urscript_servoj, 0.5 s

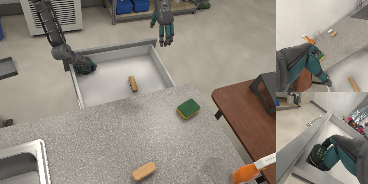R joints -11 49 -35 74 -81 50 66, 220 -345 14, -5 1 -100, 0 100 1, 69, tips 15 7 124, 24 92 125, 7 90 125, -10 43 56. L joints 37 3 -59 109 1 -106 59, 454 -74 419, 0 0 -100, -100 0 0, 96, tips 15 12 123, 21 -106 124, 4 -106 125, -13 -107 122. Torso joints 592. Base. Camera 1099 -484 1017, -52 30 -80, 35 93 12
servoj([-0.1938, 0.8511, -0.6074, 1.2977, -1.4059, 0.8650, 1.1572]) # right
rq_move(71) # right
set_thumb([0.015, 0.007, 0.124]) # right
set_index([0.024, 0.092, 0.125]) # right
set_middle([0.007, 0.090, 0.125]) # right
set_ring([-0.010, 0.043, 0.056]) # right
servoj([0.6392, 0.0556, -1.0260, 1.8971, 0.0242, -1.8459, 1.0332]) # left
rq_move(0) # left
set_thumb([0.015, 0.012, 0.123]) # left
set_index([0.021, -0.106, 0.124]) # left
set_middle([0.004, -0.106, 0.125]) # left
set_ring([-0.013, -0.107, 0.122]) # left
set_torso([0.592])
set_base([0.000, 0.000, 0.0000])

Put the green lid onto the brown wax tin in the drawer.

servoj([-0.2009, 0.8614, -0.6090, 1.3132, -1.4077, 0.8594, 1.1704]) # right
rq_move(4) # right
set_thumb([0.015, -0.009, 0.123]) # right
set_index([0.024, 0.102, 0.126]) # right
set_middle([0.007, 0.101, 0.125]) # right
set_ring([-0.010, 0.042, 0.060]) # right
servoj([0.6402, 0.0551, -1.0251, 1.8975, 0.0247, -1.8474, 1.0326]) # left
